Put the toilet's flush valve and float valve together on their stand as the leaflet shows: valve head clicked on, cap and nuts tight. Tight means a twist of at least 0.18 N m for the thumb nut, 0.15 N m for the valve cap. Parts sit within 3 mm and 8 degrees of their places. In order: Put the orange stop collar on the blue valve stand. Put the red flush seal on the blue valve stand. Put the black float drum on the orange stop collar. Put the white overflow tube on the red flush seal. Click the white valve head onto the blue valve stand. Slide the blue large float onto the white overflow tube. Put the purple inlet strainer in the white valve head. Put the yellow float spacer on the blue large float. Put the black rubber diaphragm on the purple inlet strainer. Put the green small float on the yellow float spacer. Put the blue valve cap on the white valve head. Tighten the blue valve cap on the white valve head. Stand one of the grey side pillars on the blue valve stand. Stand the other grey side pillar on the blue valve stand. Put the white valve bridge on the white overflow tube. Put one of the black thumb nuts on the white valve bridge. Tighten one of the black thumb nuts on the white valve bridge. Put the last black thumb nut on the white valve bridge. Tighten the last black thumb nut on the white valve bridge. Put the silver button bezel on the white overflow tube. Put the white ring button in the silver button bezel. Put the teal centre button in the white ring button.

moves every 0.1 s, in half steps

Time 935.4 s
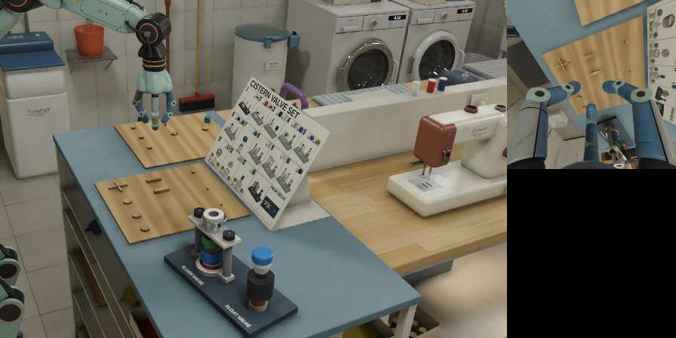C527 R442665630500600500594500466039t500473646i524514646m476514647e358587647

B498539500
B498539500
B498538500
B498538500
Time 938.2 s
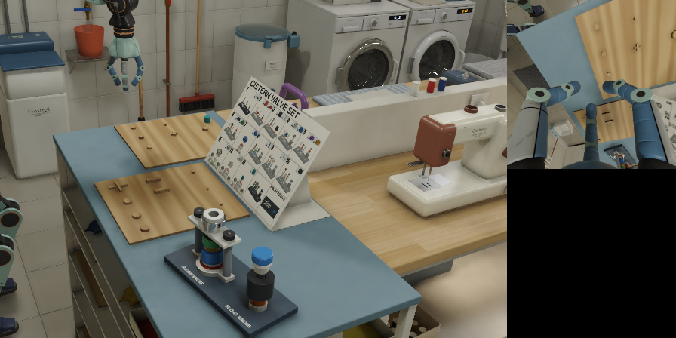C527 R411665694500600500594500466039t500473646i524514646m476514647e327587711

B513517500
B519524500
B522529500
B522529500
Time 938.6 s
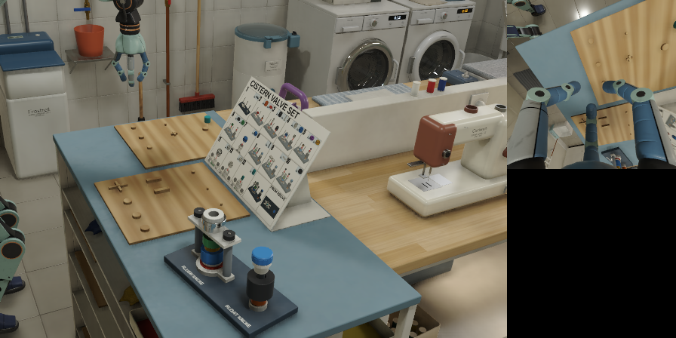C527 R414665704500600500594500466039t500473646i524514646m476514647e330587723

B520526500
B516521500
B510513500
B505505500
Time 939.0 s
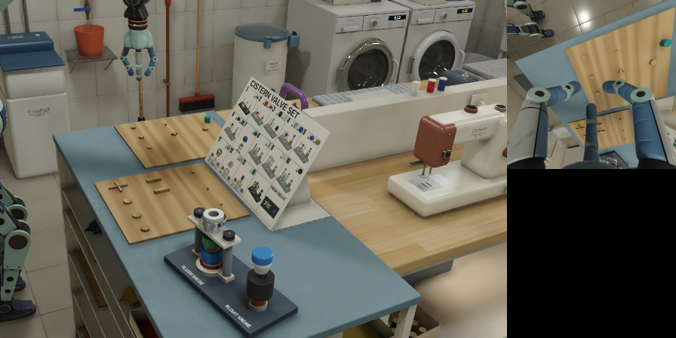C527 R417665717500600500594500466039t500473646i524514646m476514647e333587734

B508501500
B520500500
B533501500
B546503500
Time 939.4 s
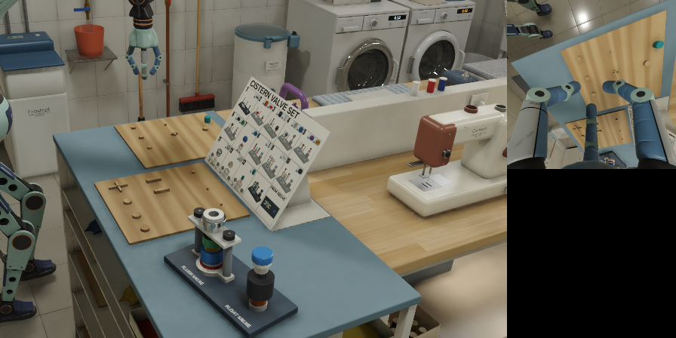C527 R421664719500600500594500466039t500473646i524514646m476514647e340587738

B555504500
B559504500
B562504500
B562504500
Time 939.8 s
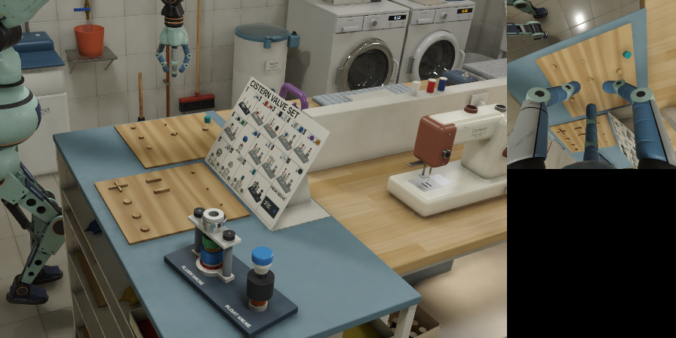C527 R447665732500600500594500466039t500473646i524514646m476514647e363587749

B557504500
B549503499
B540502499
B527502500
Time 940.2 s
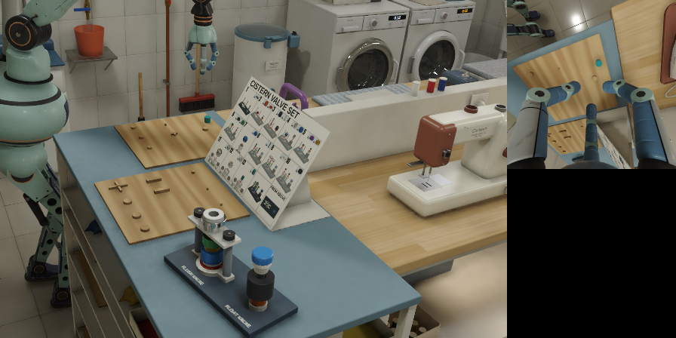C527 R468665742499600500594500465039t500473646i524514646m476514647e383587759

B515501500
hold
hold
hold
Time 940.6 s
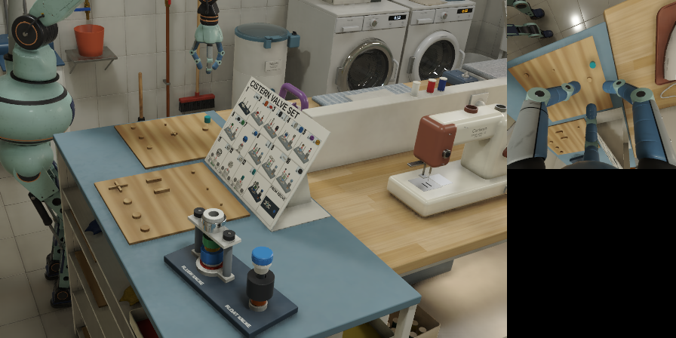C527 R470665744500600500594500465039t500473646i524514646m476514647e387587761

hold
hold
hold
hold
